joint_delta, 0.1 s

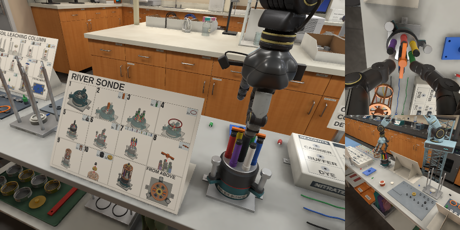R joints 55 37 -4 101 3 42 -48, 424 -573 227, 0 0 -100, 98 -21 0, 25, tips 0 -25 176, 30 124 157, 0 24 178, -30 124 157. Torso joints 606. Base. Camera 3 -413 480, 86 6 -51, 11 -99 6

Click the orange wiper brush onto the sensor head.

R500507501502501490499499t500500500i500500500m500500500r500500500 B500500500
